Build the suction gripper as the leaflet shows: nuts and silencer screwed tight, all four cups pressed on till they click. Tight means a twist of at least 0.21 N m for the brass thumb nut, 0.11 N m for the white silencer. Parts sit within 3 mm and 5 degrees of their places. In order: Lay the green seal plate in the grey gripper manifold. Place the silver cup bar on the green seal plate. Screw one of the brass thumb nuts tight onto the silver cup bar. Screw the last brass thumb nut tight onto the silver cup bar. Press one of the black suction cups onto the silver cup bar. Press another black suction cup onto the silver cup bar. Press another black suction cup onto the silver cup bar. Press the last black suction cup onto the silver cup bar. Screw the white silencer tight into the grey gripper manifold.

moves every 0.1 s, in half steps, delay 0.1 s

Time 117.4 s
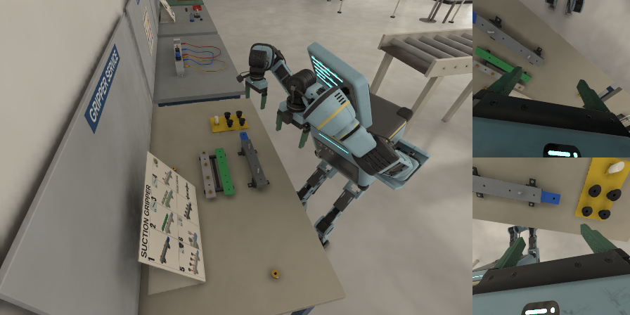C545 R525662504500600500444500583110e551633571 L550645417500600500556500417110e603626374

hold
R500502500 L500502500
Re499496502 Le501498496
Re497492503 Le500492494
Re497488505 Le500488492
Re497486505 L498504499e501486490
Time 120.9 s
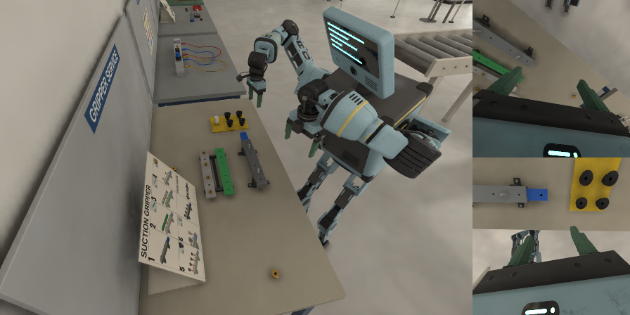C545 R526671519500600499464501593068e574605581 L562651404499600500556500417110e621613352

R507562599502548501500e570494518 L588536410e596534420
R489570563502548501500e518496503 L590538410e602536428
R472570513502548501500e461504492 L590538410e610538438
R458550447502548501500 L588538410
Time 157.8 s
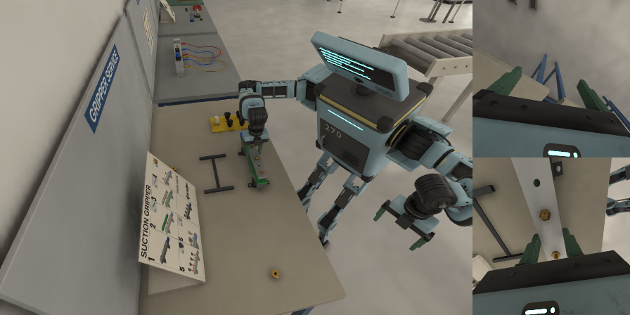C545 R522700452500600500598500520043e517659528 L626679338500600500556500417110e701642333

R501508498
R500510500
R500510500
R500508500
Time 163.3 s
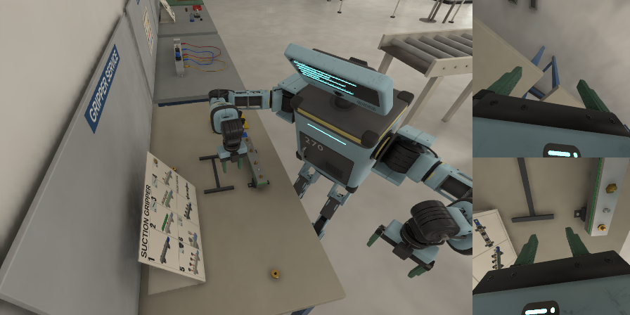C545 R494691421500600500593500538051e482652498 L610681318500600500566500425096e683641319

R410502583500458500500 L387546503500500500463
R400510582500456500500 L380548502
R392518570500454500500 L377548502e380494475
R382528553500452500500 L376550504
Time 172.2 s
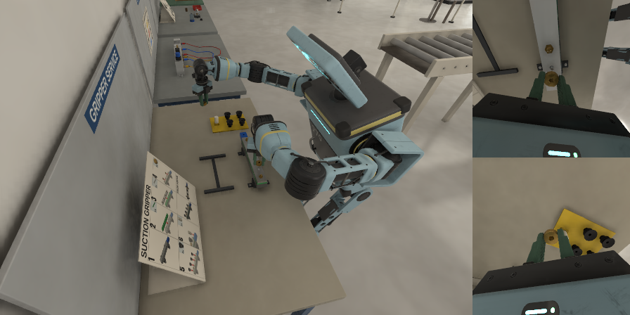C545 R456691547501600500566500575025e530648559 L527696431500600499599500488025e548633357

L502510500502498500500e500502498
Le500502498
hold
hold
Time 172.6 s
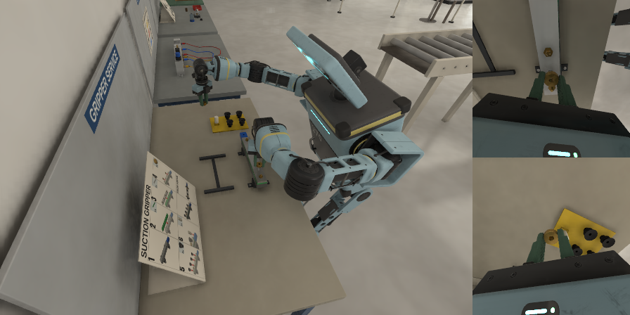C545 R456691546501600500566500575025e530648559 L527698431500600500599500488025e548634357

hold
hold
L498502502
L498506502
L500510502
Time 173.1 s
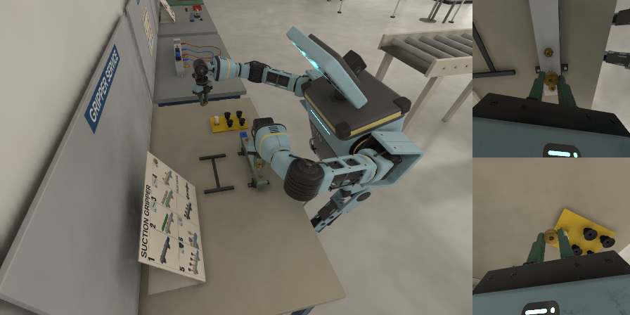C545 R456690546501600500566500575025e530648559 L527698431500600500599500488025e548634357

L500510500
L500510500
L500512500
L500512500
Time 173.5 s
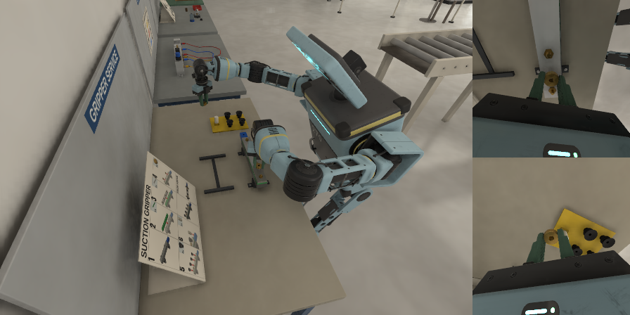C545 R456690546501600500566500575025e530648559 L527701431500600500599500488025e547635357

L500512500
L500510500
L500510500
L500514500
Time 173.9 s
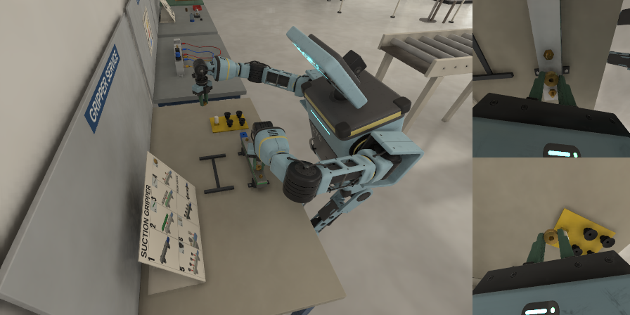C545 R456690546500600500566500575025e530648559 L527702431500600500599500488025e547636357

L500500500
hold
hold
hold
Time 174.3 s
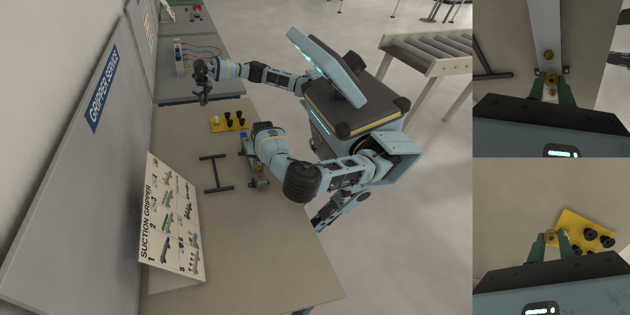C545 R456690546501600500566500575025e530648559 L527702431500600500599500488025e547636357

hold
hold
L500500500500548500500
L500500500500598500500
L500500500500620500500e500504498
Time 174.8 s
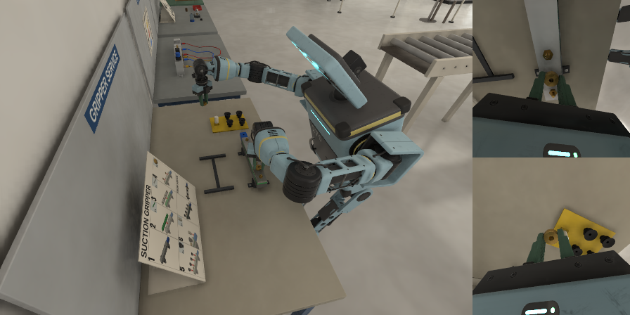C545 R456690546501600500566500575025e530648559 L527702431500600500594500465025e547638357

L500500500500620500500
L500500500500620500500
L500500500500620500500
L500500500500620500500e500502500
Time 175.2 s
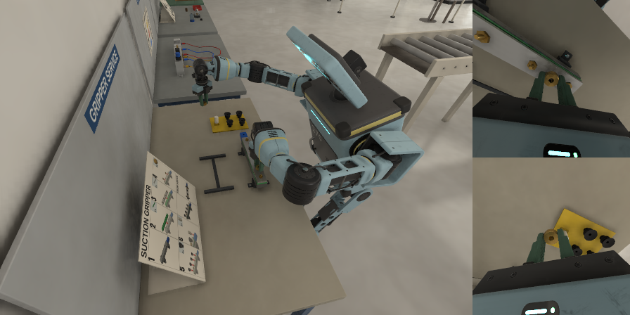C545 R456690546501600500566500575025e530648559 L527702431500600500532500405025e547639357

L500500500500620500500
L500500500500620500500
L500500500500620500500
L500500500500620500500e500504500
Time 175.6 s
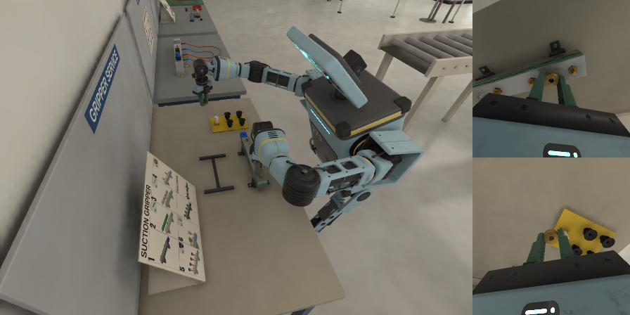C545 R456690546501600500566500575025e530648559 L527702431500600500447500415025e547641356

L500500500500620500500
L500500500500622500500
L500500500500620500500e498504502
L500500500500620500500
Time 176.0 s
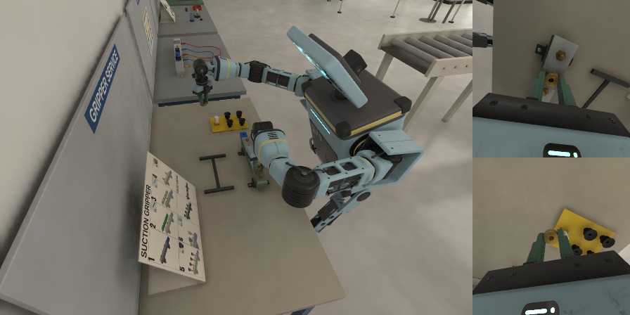C545 R456690546501600500566500575025e530648559 L527702431500600500401500488025e547642356

L500500500500620500500e500502500
L500500500500622500500
L500500500500620500500
L500500500500620500500e500502500
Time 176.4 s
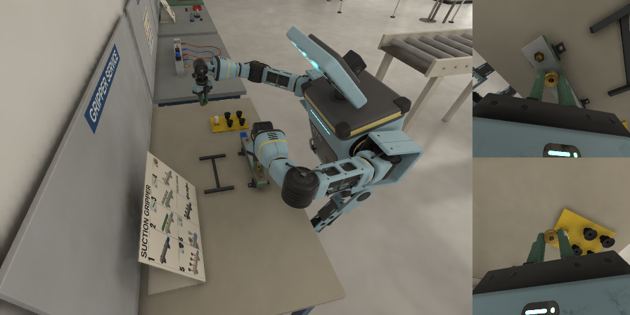C545 R456690546501600500566500575025e530648559 L527702431500600500436500577025e547643356

L500502500500620500500
L500502500500620500500
L500502500500620500500e500502500
L500502500500622500500
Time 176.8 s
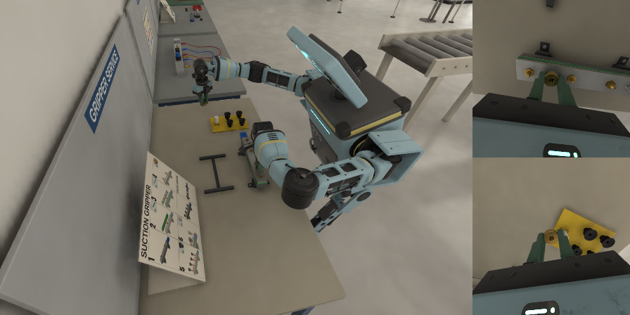C545 R456690546501600500566500575025e530648559 L527702431500600500520500598025e547644356

L500502500500620500500
L500502500500620500500e500502500
L500502500500612500500
L500502500500572500500
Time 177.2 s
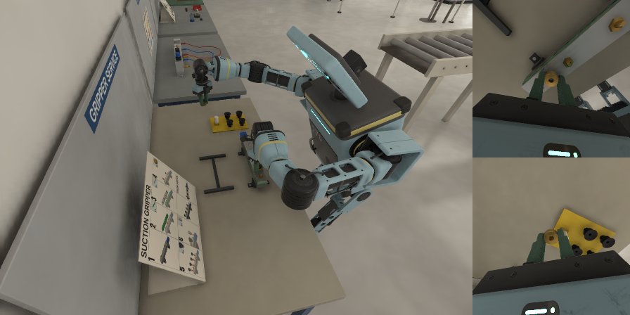C545 R456690546501600500566500575025e530647559 L527702431500600500583500556025e547644356

L500502500500528500515
L500502500500504500510
hold
hold
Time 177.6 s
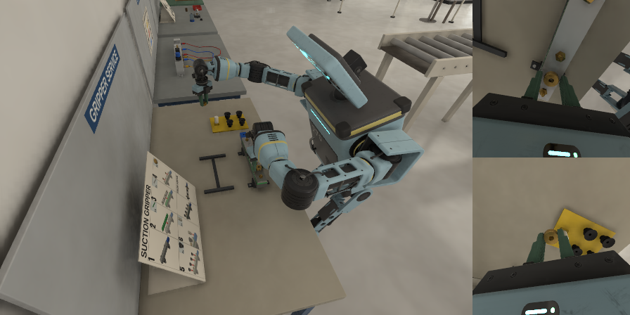C545 R456691546501600500566500575025e530648559 L527703431500600500593500537035e547644356

L500498500500492500500
L500500500500454500500
L500500500500410500500e500494500
L500500500500390500500
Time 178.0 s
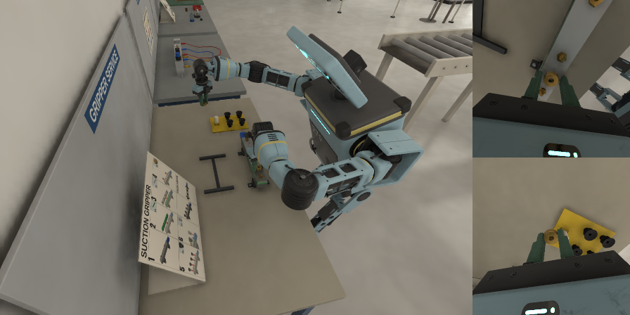C545 R456690546501600500566500575025e530648559 L527703431500600500575500566035e547644356

L500498500500386500500
L502500500500386500500e500496500
L500500500500384500500
L500500500500386500500
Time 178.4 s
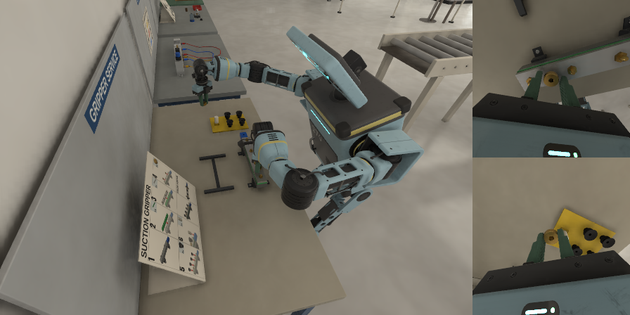C545 R456690546501600500566500575025e530648559 L527703431500600500512500599035e547643356

L500500500500386500500e500494500
L500500500500386500500
L500500500500386500500
L500500500500386500500e500494502
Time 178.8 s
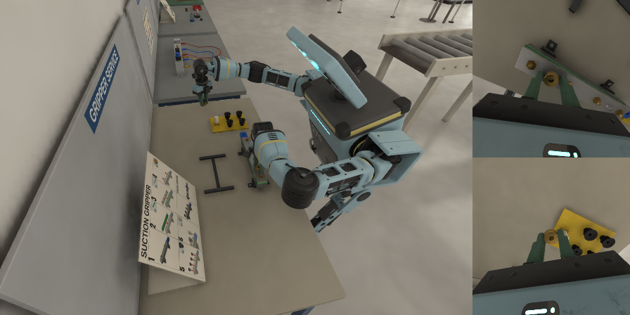C545 R456690546501600500566500575025e530648559 L527703431500600500433500574035e547643356

L500500500500384500500
L500500500500386500500
L502500500500386500500e500494500
L500500500500386500500
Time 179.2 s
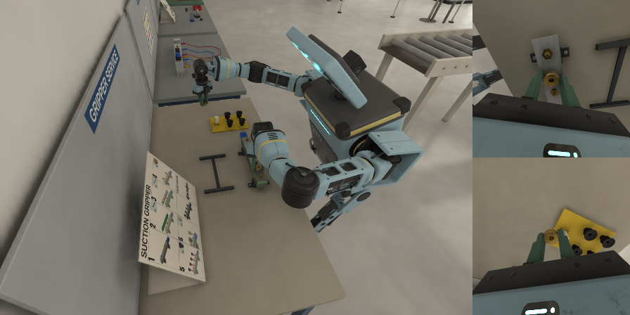C545 R456690546501600500566500575025e530648559 L527703431500600500401500489035e547642356

L500500500500386500500
L500500500500386500500e500496502
L500500500500386500500
L500500500500386500500e502488498
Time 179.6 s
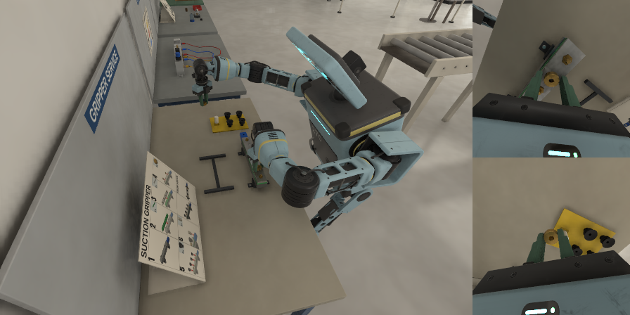C545 R456690546501600500566500575025e530648559 L527703431500600500443500418035e547641357

L500500500500386500500
L500500500500386500500
L500502500500386498500
L500500500500386500500e500492498
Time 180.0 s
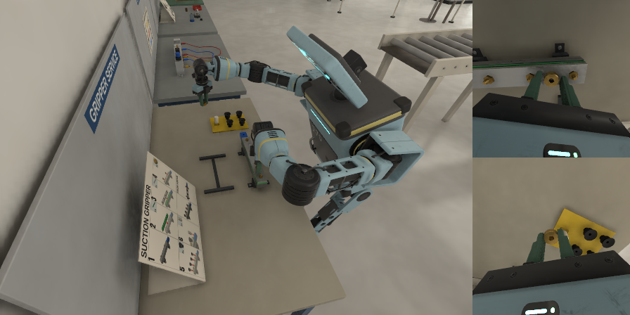C545 R456691546501600500566500575025e530648559 L527703431500600500513500401035e547640357

L500498500500386500500
L500498500500384500500
L500498500500392502465e502490500
L500500500500432502500
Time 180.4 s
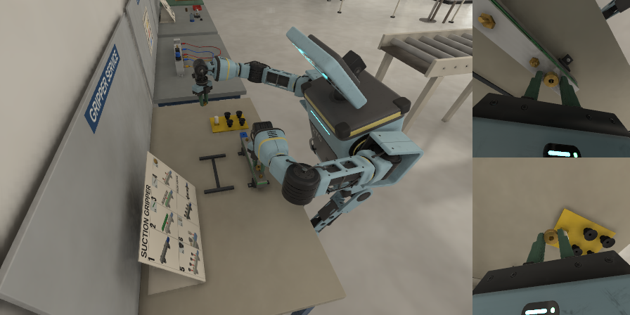C545 R456690546501600500566500575025e530648559 L527703431500600500587500451027e547638357

L500500500500476500500
hold
hold
hold
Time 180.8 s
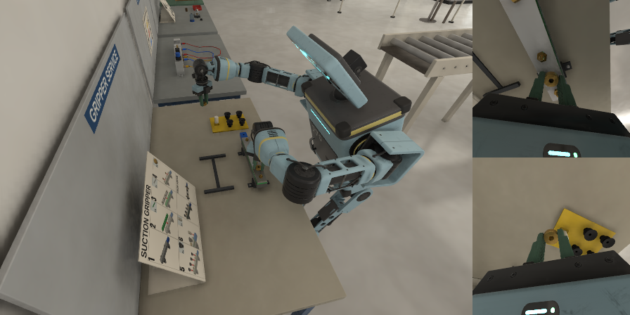C545 R456691546501600500566500575025e530648559 L527703431500600500592500461025e547638357

L500500500500546500500
L500500500500594500500
L500500500500614500500e501502496
L500500500500614500500
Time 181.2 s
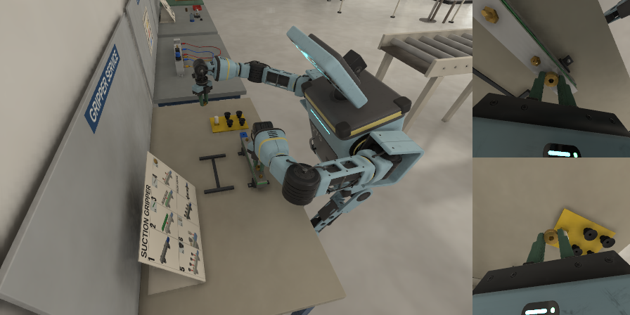C545 R456690546501600500566500575025e530648559 L527703431500600500558500419025e547639357

L500500500500614500500
L500500500500614498500
L500500500500616500500e500504500
L500500500500616500500
